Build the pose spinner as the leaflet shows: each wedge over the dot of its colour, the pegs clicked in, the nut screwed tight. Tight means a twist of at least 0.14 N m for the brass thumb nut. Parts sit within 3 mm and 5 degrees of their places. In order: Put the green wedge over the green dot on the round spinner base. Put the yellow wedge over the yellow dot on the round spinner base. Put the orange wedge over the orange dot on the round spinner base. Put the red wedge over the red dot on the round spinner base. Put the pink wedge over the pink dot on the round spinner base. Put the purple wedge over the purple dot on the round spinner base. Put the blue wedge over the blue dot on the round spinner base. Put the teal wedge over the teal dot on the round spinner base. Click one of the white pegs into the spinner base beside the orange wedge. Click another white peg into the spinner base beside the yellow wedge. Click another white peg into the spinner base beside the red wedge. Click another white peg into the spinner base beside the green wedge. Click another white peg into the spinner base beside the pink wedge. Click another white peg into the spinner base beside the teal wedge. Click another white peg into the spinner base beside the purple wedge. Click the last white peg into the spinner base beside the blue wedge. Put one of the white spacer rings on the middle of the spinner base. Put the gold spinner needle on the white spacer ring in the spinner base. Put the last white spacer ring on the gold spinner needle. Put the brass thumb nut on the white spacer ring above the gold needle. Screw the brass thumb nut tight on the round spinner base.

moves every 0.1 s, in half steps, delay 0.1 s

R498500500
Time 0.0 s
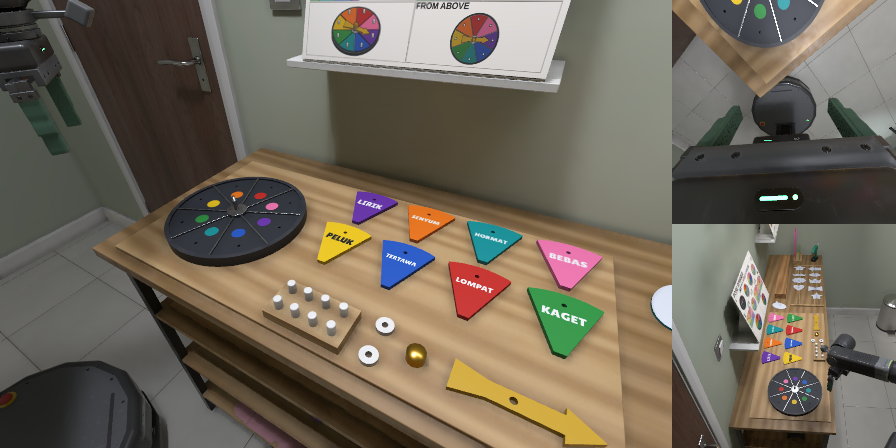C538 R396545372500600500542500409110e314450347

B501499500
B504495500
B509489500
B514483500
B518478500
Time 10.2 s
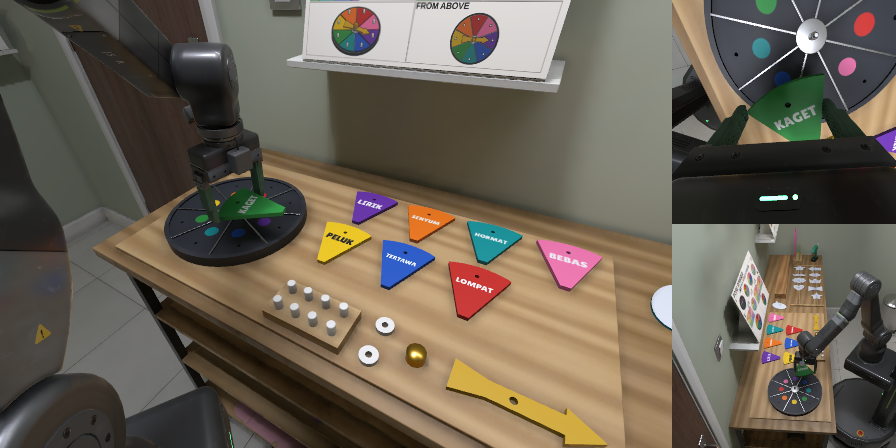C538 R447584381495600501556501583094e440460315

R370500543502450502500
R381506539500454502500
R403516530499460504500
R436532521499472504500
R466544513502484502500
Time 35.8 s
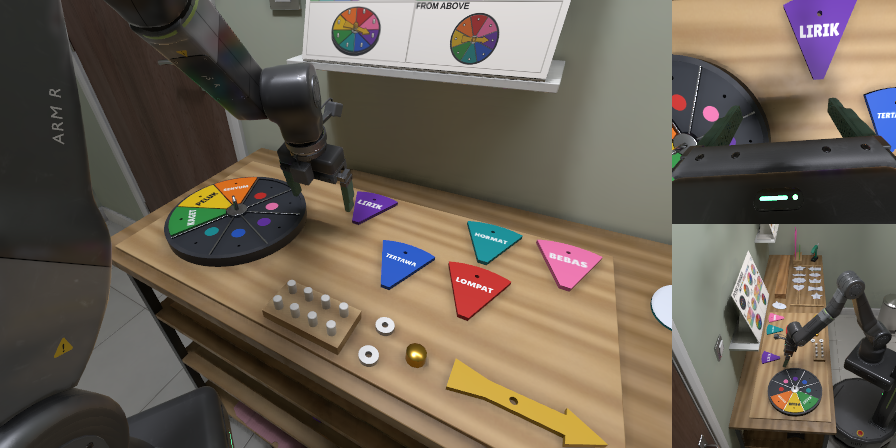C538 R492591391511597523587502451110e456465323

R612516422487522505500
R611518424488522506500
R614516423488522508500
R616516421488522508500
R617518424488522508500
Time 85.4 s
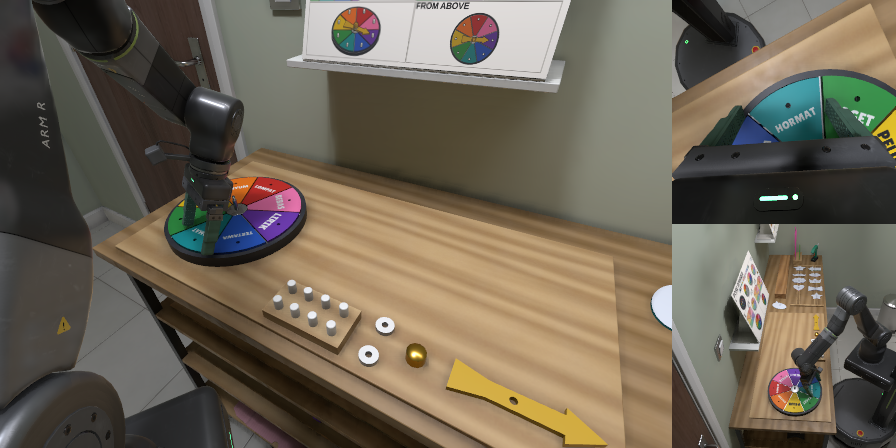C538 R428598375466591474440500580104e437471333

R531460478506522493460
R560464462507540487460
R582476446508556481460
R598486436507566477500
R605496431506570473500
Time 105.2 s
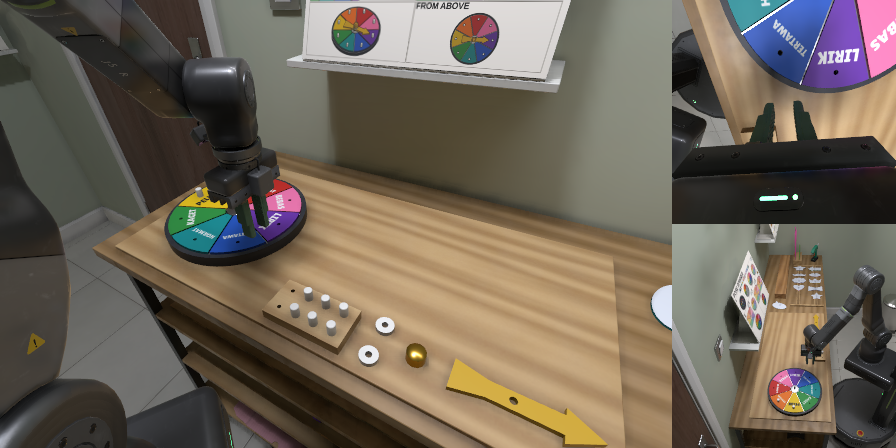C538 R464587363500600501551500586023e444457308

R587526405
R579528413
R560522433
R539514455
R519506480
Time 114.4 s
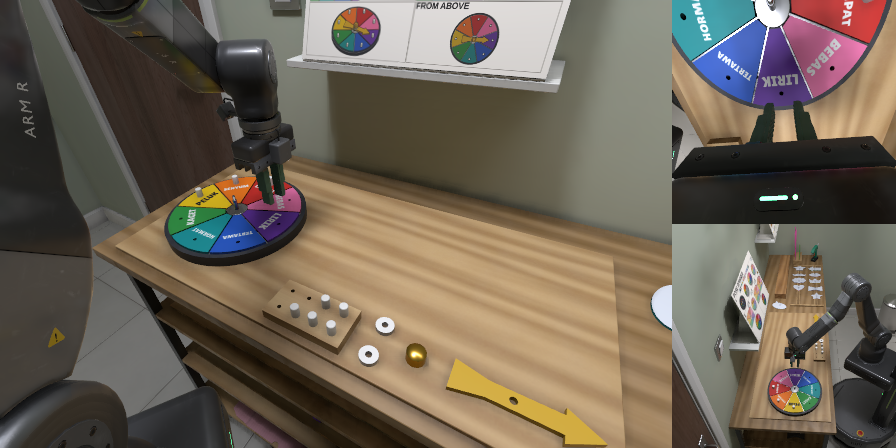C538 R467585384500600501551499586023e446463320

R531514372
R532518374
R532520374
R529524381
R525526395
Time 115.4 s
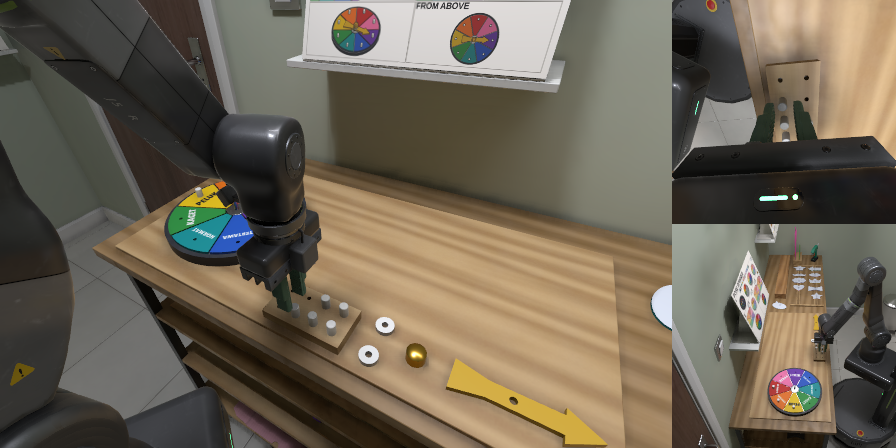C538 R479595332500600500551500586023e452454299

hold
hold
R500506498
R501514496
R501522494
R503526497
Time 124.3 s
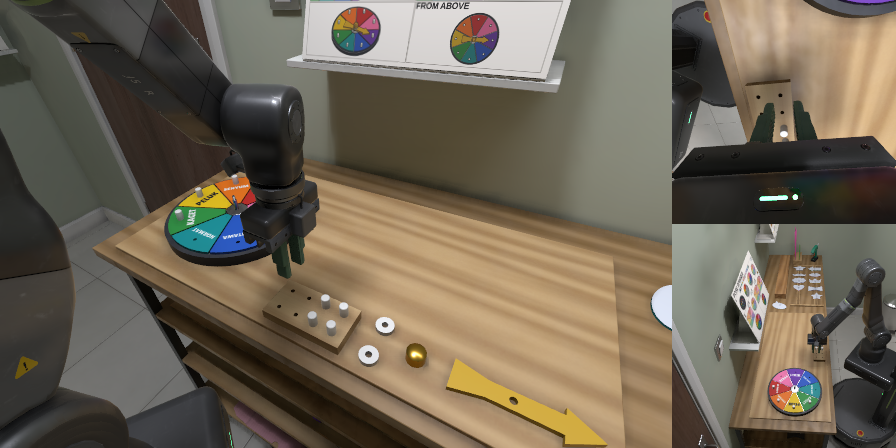C538 R481591343499600500551500586023e453455301

R545514465
R520508484
R507504495
hold
hold
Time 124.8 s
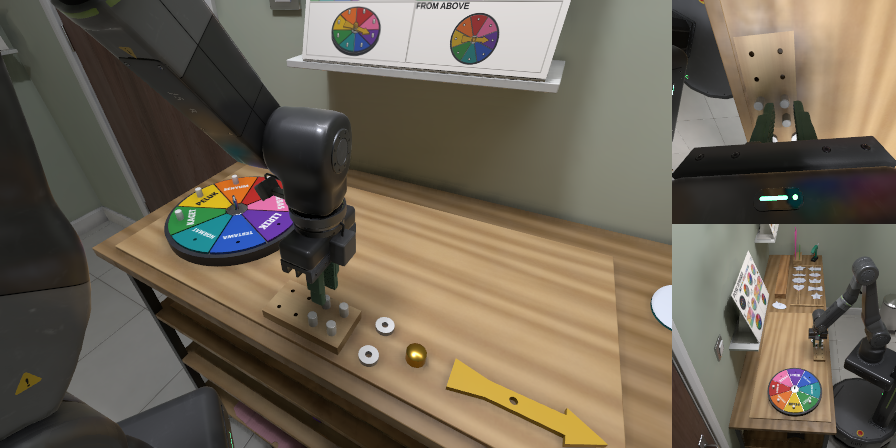C538 R491594335499600500551500586023e459456302

hold
hold
R498506498
R498514500
R500524500
R500528498
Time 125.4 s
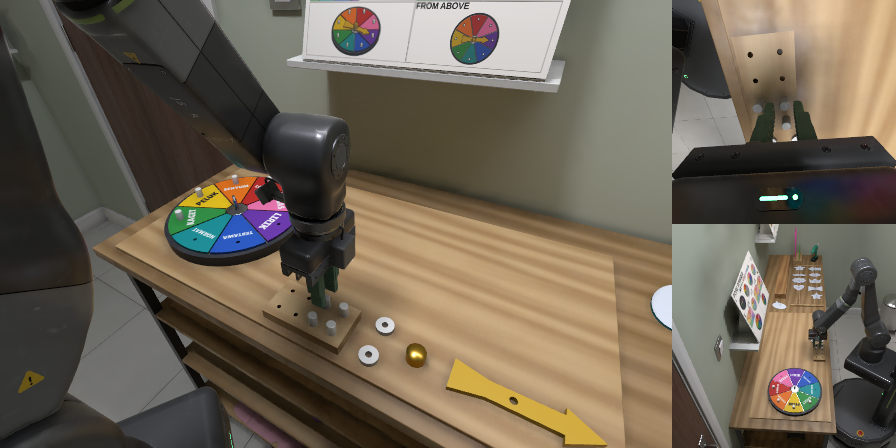C538 R491597335500600500551500586023e459456303

R500522498
R498510498
R498502500
hold
hold
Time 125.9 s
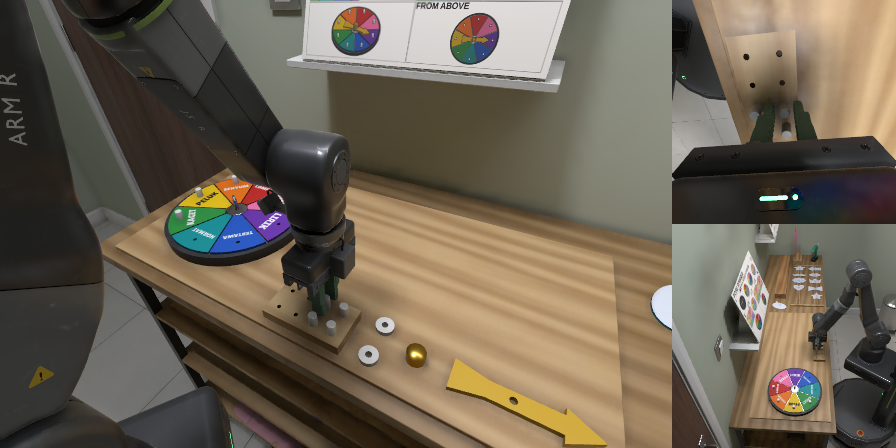C538 R491600335500600500551500586023e461458308

R500500498500500500477
hold
hold
hold
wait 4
R500490498
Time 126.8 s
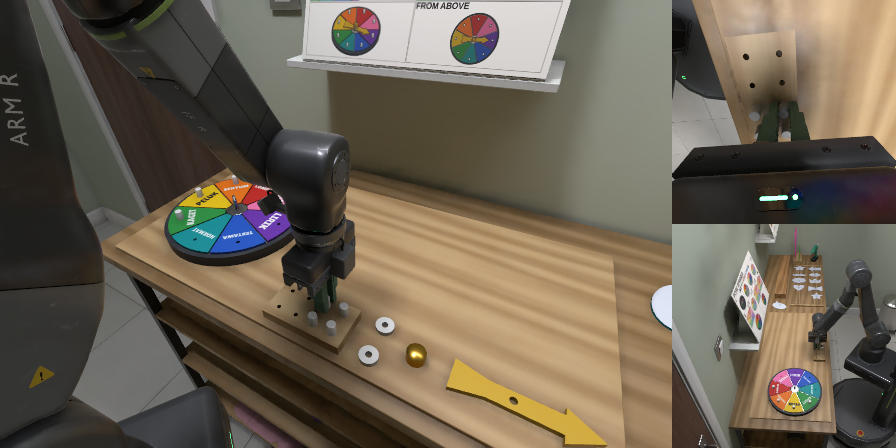C538 R491601335500600500551500586012e461458308

R500476500
R500458502
R498444508
R492444529
R483452556
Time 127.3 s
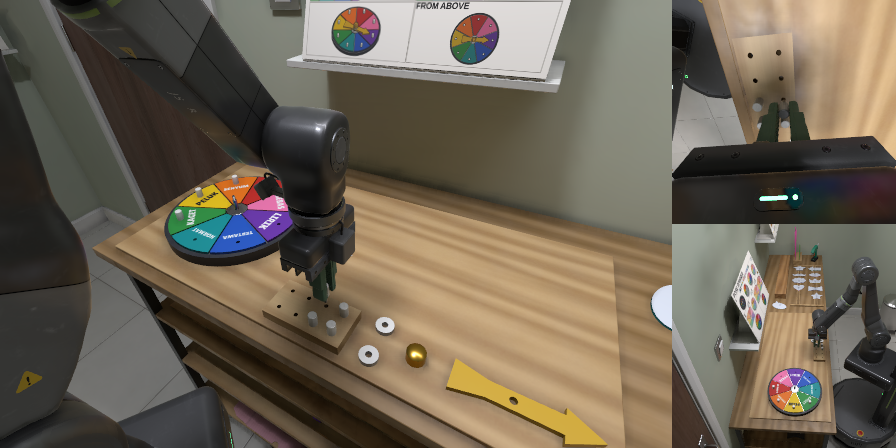C538 R491593336500600500551500586012e458455301

R475466587
R468480606
R464490615
R464496617
R466502617502500500500
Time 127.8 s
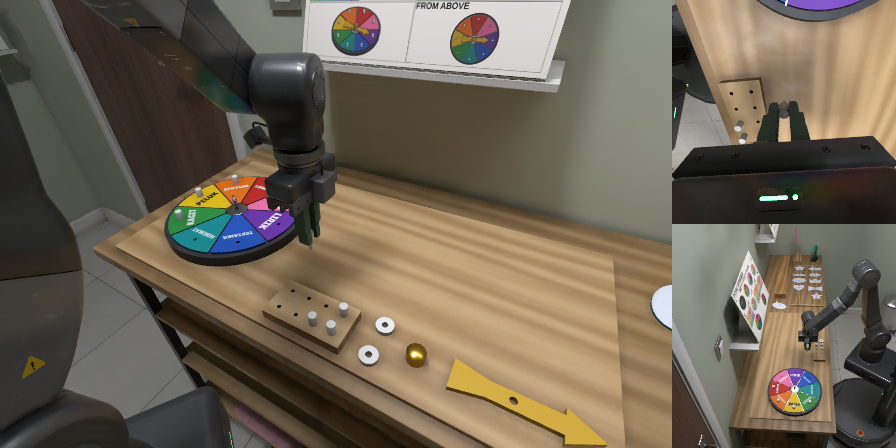C538 R484585359500600499551500586012e453457306

R468508618
R465512619
R463516619
R465520613
R468522599
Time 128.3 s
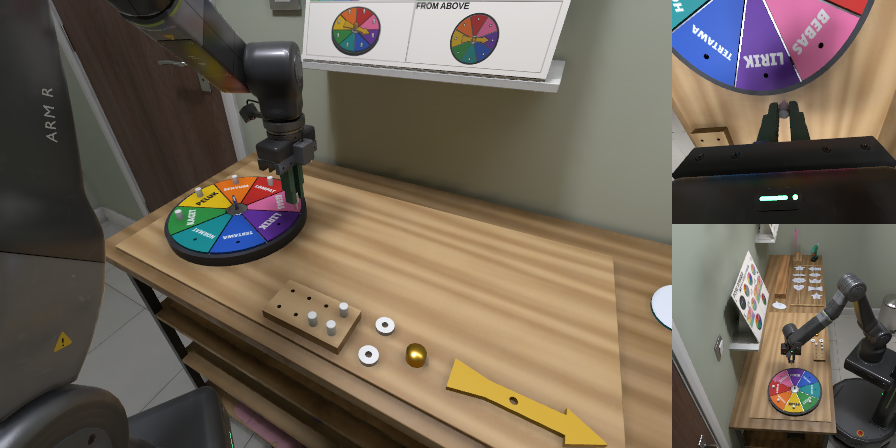C538 R475587391500600500551500586012e450467326

R474520572
R484514546
R494504519
R499500504
hold
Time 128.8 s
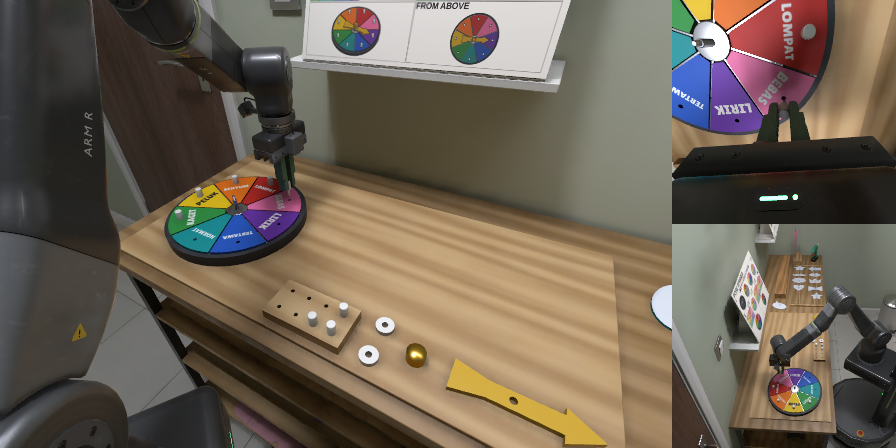C538 R469591409500600500551500586012e448476338

hold
R499504496
R499510496
R499512496
R500512498
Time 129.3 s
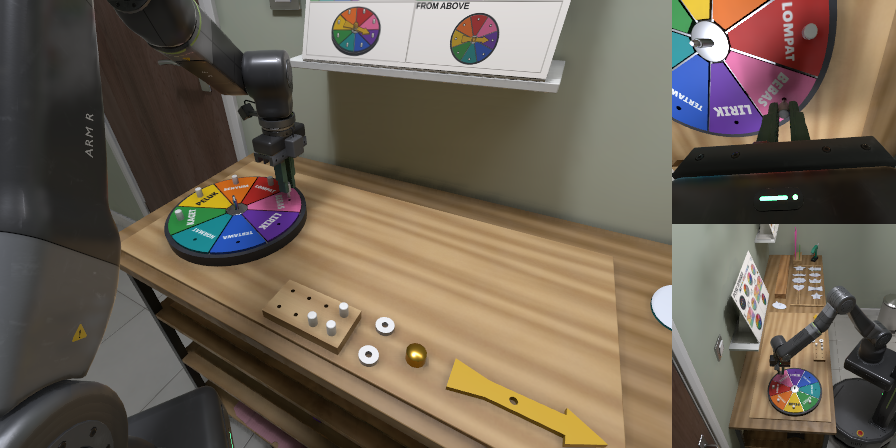C538 R469593408500600500551500586012e448476339

R502512498
R502510500
R500510498
R500510498
R500514500
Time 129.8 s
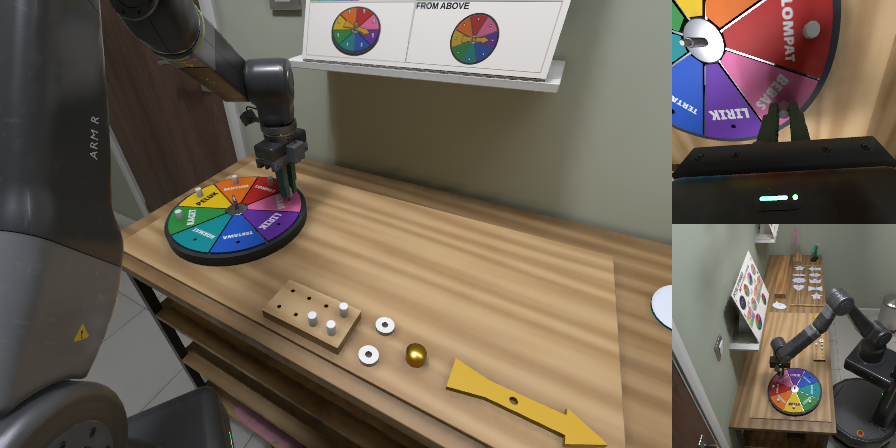C538 R469596408500600500551500586012e448477340

R500516500
R500516500
R500520500
R500518498
hold
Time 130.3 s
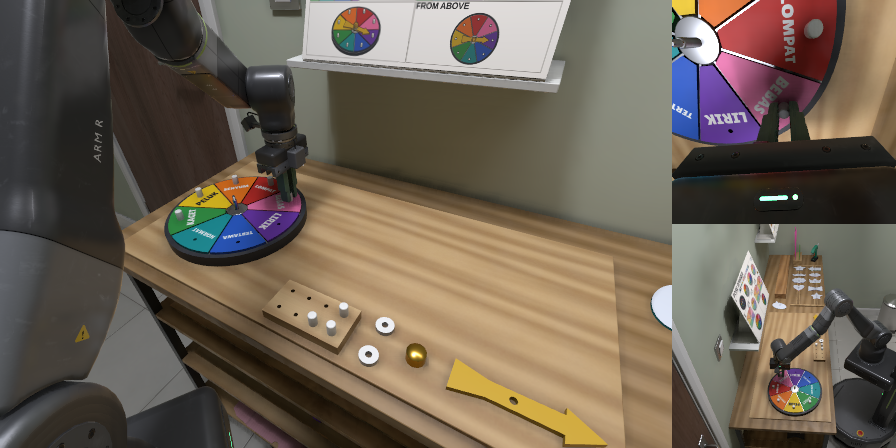C538 R469599408500600500551500586012e448479342

R500508498
R500504498
R500498498
R500494498
hold
hold
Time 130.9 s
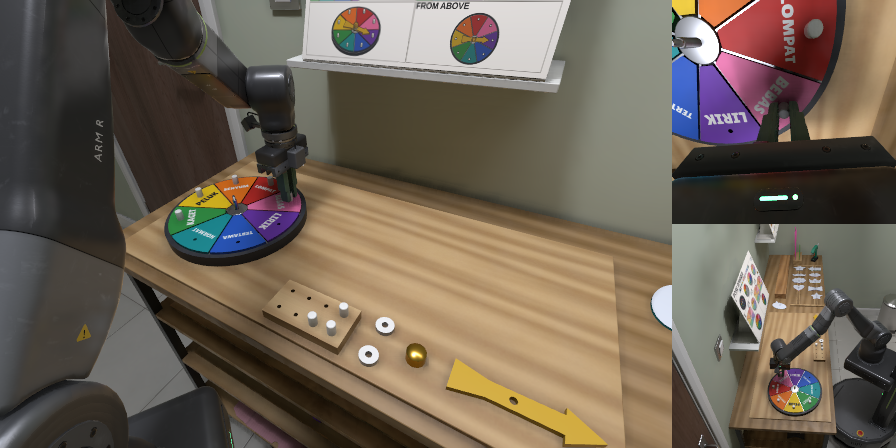C538 R469599408500600500551500586012e448479342

R500492498500500500515
R500492500500500500511
hold
R500494498
hold
hold
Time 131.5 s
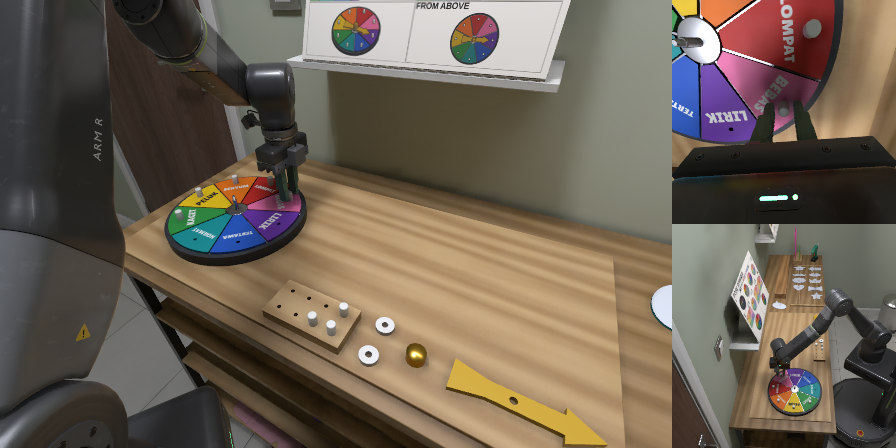C538 R469598408500600500551500586023e448478341

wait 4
R498500498
hold
hold
hold
R500488498
R501476496
R502460492
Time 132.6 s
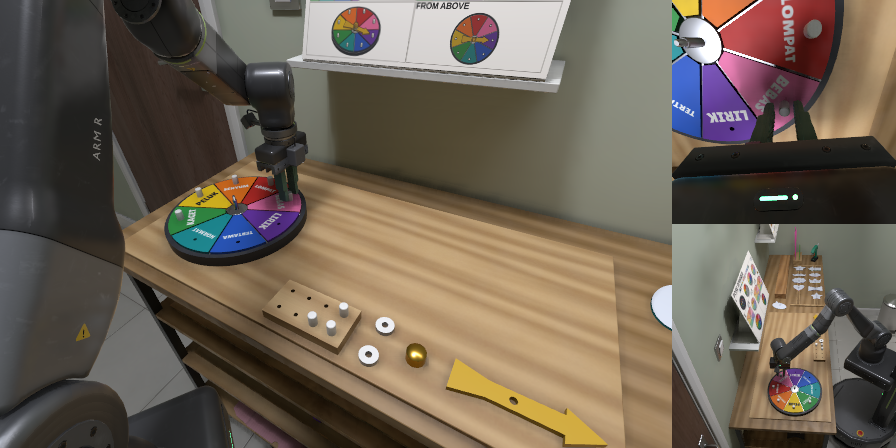C538 R469597408500600500551500586023e448478341

R502450480
R510450455
R517460424
R523476397
R525488379
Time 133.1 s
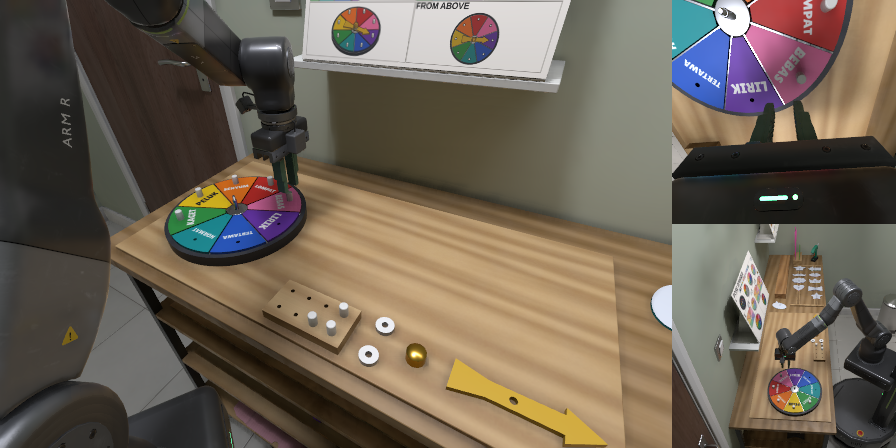C538 R472586397500600500551500586023e449469331

R527494371
R525496368
R525502370
R524510374
R525518377
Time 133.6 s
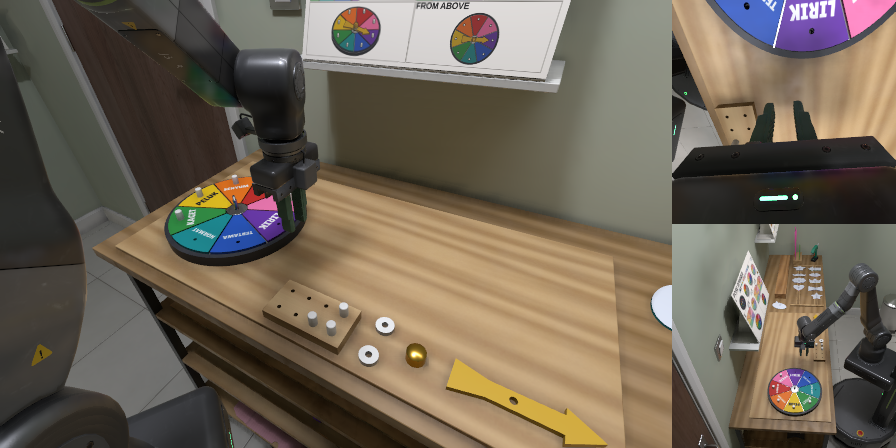C538 R479585363500600501551500586023e451458310

R525524379
R525528380
R523528388
R519522416
R512516445
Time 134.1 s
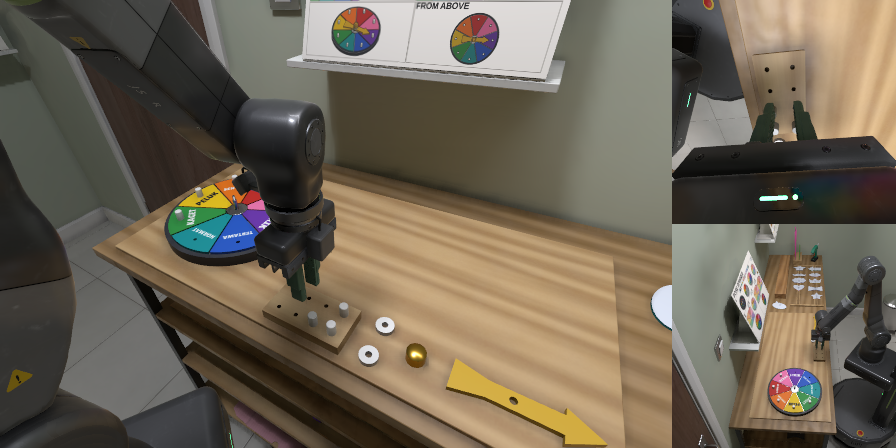C538 R485592332500600501551500586023e454454298

R506508475
hold
hold
R500498500
hold
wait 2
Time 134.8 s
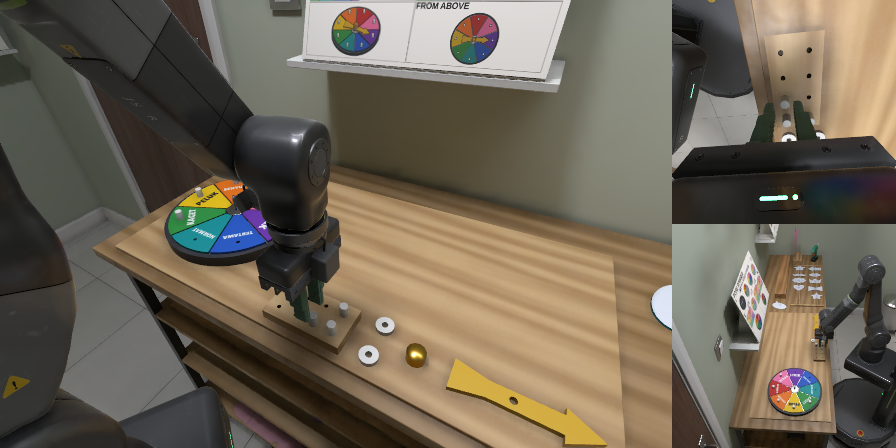C538 R486594328500600500551500586023e455453296

R502500500
hold
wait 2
R500508498
R502518498
R503528497
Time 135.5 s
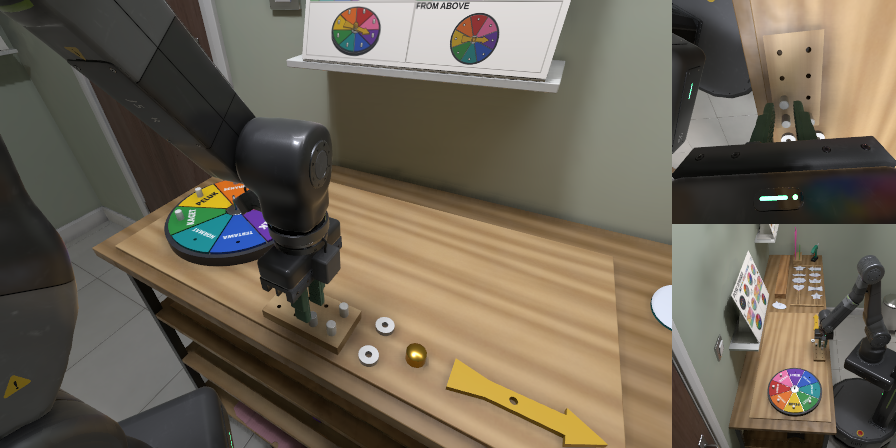C538 R486595328500600500551500586023e456454297

R501530496
R498522498
R500512500
R500504498
hold
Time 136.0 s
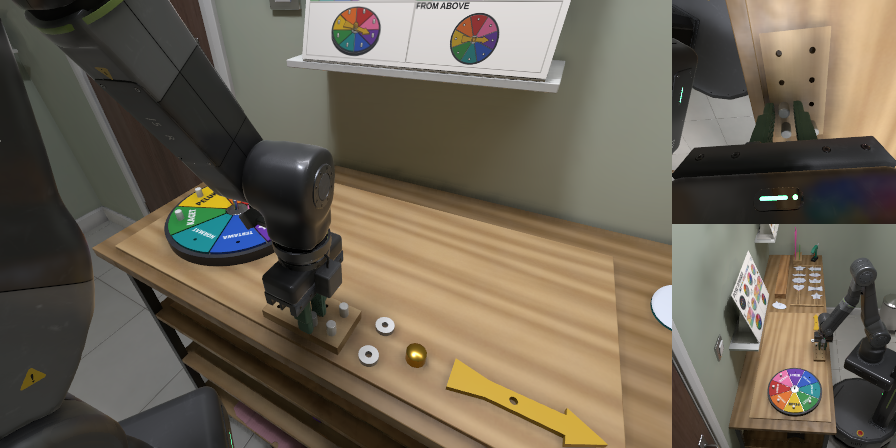C538 R487601328500600500551500586023e459456304

hold
R500500498500500500477
hold
hold
R498498500
hold
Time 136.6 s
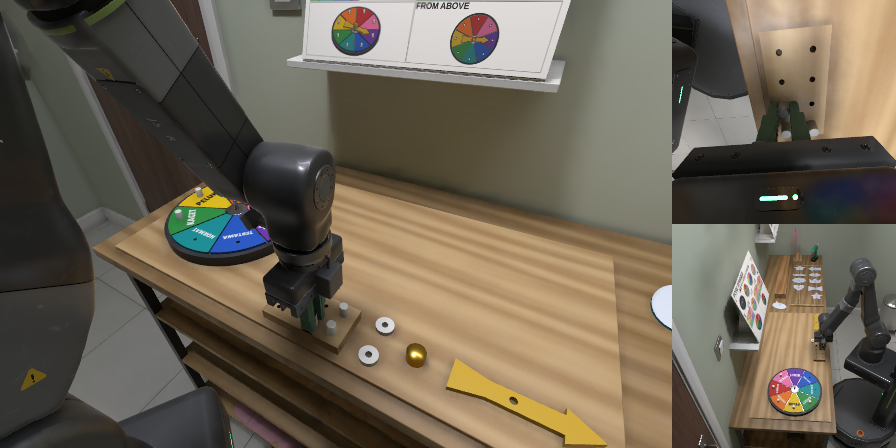C538 R487601327500600500551500586013e459457304

hold
hold
hold
R500490498
R500478500
R500458500
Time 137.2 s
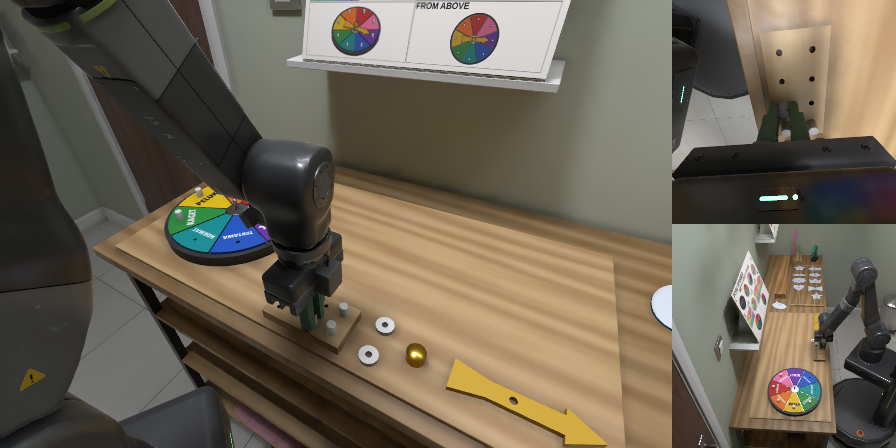C538 R487599328500600500551500586012e458456303

R496444501
R479440514
R458448534
R433462553500500500500
R415476567
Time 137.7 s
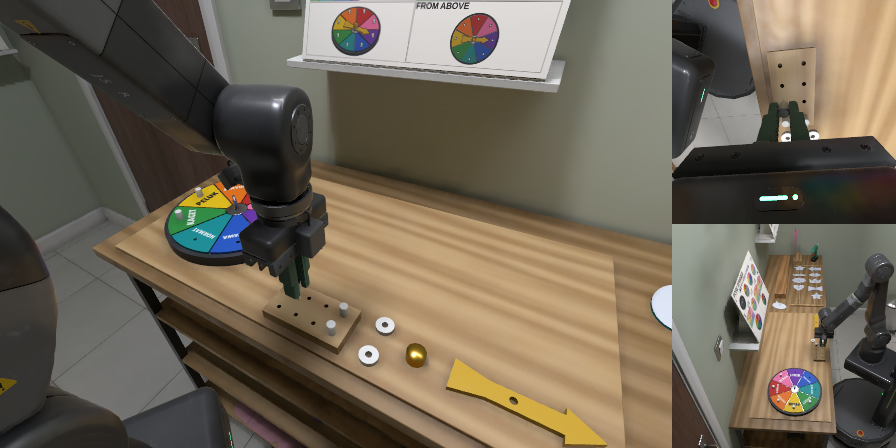C538 R480586332501600500551500586012e451451290

R403488577
R400494582
R397502586
R397508586
R397514584
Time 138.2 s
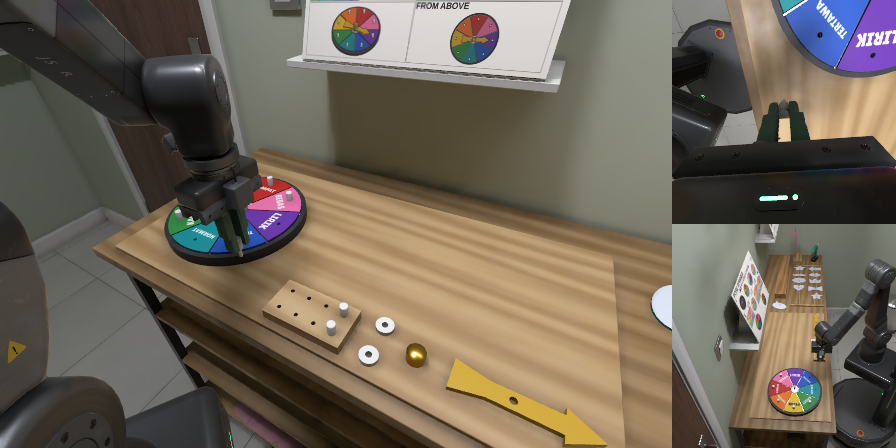C538 R454584353501600500551500586012e442452295

R398518580
R403524575
R415528569
R437524552
R460518534
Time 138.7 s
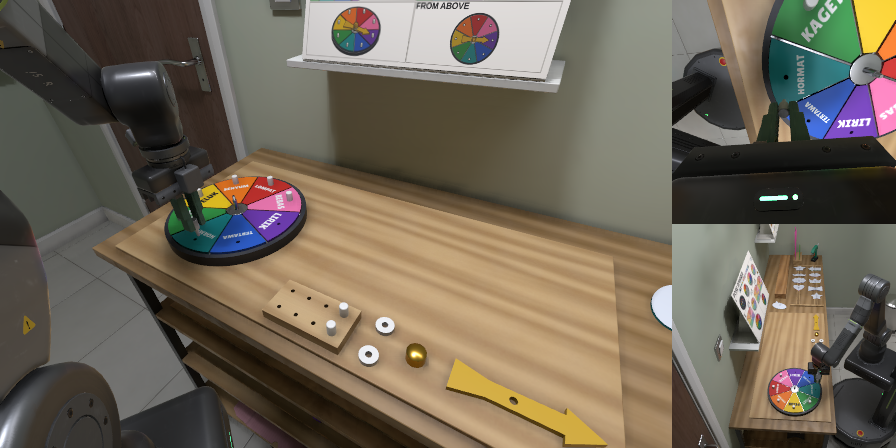C538 R430589373501600500551500586012e431459312

R482510516
hold
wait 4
R502500498
hold
hold
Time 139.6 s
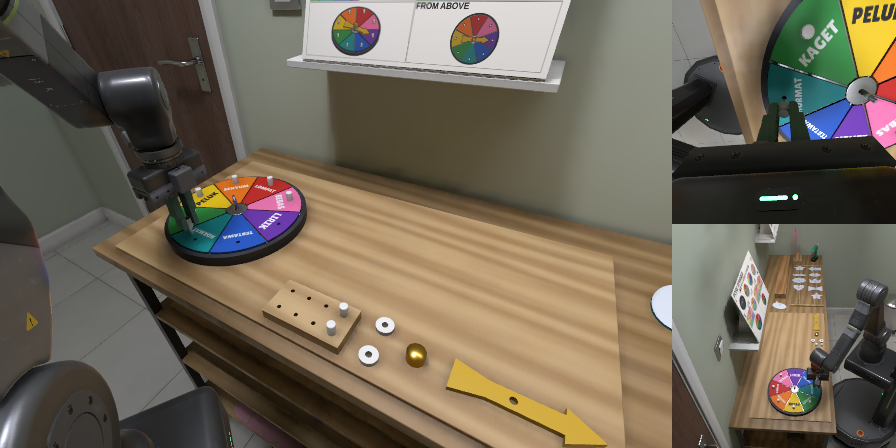C538 R426591376500600500551500586012e428462316

hold
R502506498
R502512498
R502514498
R501514496
R501512496
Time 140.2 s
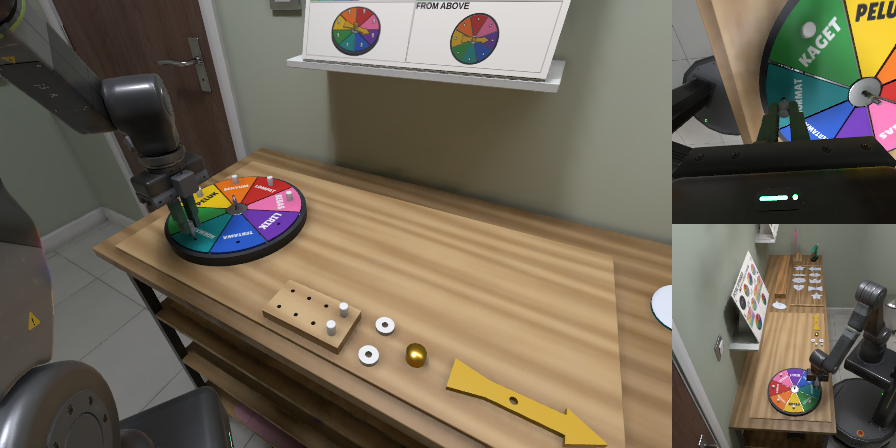C538 R426594376500600500551500586012e427463318

R500510498
R500510498
R500510498
R500512498
R500516500
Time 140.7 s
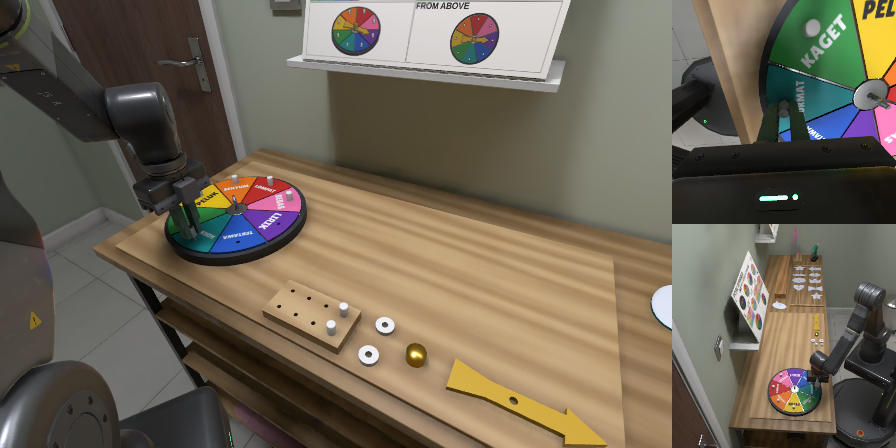C538 R426596376500600500551500586012e427464320

R500518500
R500520500
R500516500
hold
R500508498
R500502500
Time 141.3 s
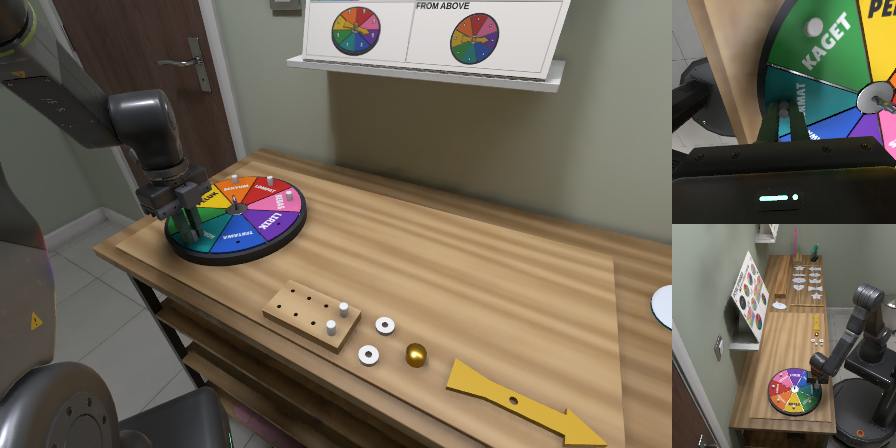C538 R426599376500600500551500586012e426465322

R500498498
R500494498
R500492498
hold
hold
